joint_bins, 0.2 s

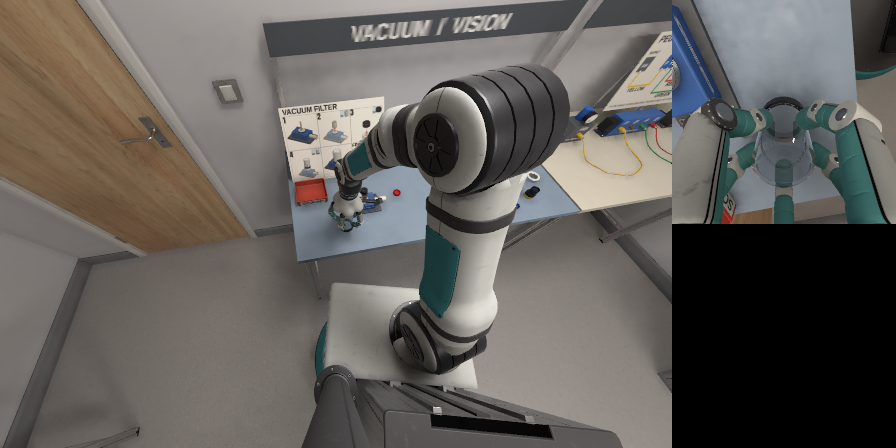R joints -26 20 125 0 35 -100, 437 186 81, 0 0 -100, -58 81 0, 43, tips 0 -30 146, 29 -9 146, 17 24 146, -17 24 146, -28 -9 146. Torso joints 706. Camera 8 193 785, 50 4 -87, 8 -100 0

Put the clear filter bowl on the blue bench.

128 135 128 128 121 128 46 128 128 128 128 128 128 128 128 128 128 128 128 128 128 128 128
